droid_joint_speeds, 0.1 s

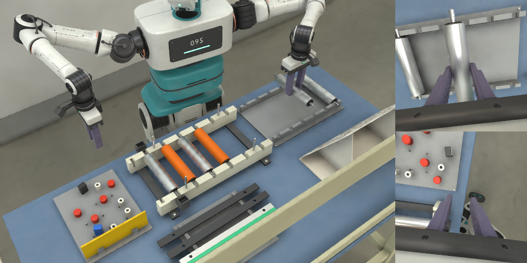R joints 44 119 -41 132 -70 81 -78, 250 -430 159, 0 0 -100, -99 -16 0, 39. L joints 114 90 -108 137 -86 95 -124, 287 349 113, 0 1 -100, 16 -99 -1, 39. Torso joints 380. Base. Camera 1284 -492 1248, -62 27 -74, 42 91 -2

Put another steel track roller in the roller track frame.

[-0.01, 0.00, -0.06, 0.02, -0.05, -0.06, 0.01, 0.70, 0.41, -0.99, -0.40, 0.05, 0.27, -0.39, 0.93, 0.77, 0.018, 0.000, 0.000, 0.00]
